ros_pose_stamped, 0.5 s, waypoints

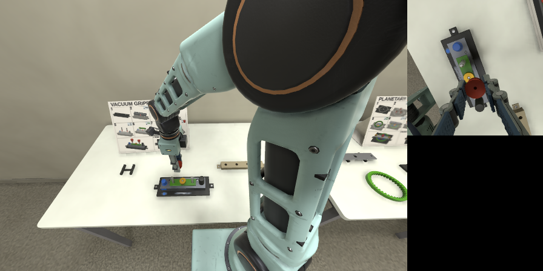R 335 234 167, 0 0 -100, 100 -9 0, 32. Base. Camera 1 133 675, 70 -2 -71, -2 -100 0
pose: {position: {x: 0.3346, y: 0.2343, z: 0.1674}, orientation: {x: 0.740, y: 0.673, z: -0.002, w: 0.001}}
gripper: {position: 0.0319}
base: {forward: 0.0000, left: 0.0000, turn_left: 0.000}

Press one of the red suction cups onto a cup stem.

pose: {position: {x: 0.3113, y: 0.2670, z: 0.1437}, orientation: {x: 0.739, y: 0.673, z: -0.001, w: -0.002}}
gripper: {position: 0.0000}
